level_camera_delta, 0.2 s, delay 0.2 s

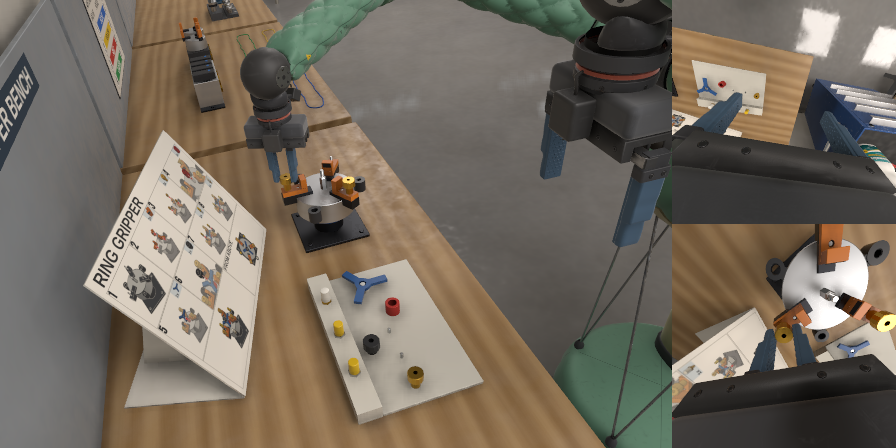R -155 533 870, 0 100 0, 99 0 -14, 24. L 216 311 419, 0 100 0, 24 0 -97, 110. Camera 686, -6 61 79, 99 10 0

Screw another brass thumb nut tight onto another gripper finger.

R501499499500487500515 L500500499500500500500
